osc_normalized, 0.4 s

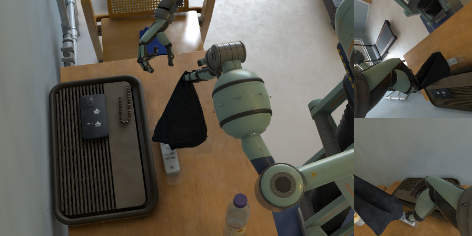R 574 -273 226, -20 77 -61, 98 21 -5, 47, tips 15 16 124, 24 78 125, 6 78 125, -10 40 66. L 516 -90 392, 72 -30 -63, 68 46 57, 0, tips 15 -40 125, 25 -50 125, 7 -49 127, -10 -43 56. Camera 691 818 1578, -8 -55 -83, -99 15 0

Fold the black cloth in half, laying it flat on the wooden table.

[-0.049, 0.101, -0.145, 0.288, 0.061, 0.218, 0.02, 0.000, 0.000, 0.000, 0.000, 0.000, 0.000, 0.000, 0.000, 0.000, 0.000, 0.000, 0.000, -0.035, -0.038, 0.039, 0.190, 0.127, -0.349, 1.00, 0.000, 0.000, 0.000, 0.000, 0.000, 0.000, 0.000, 0.000, 0.000, 0.000, 0.000, 0.000]
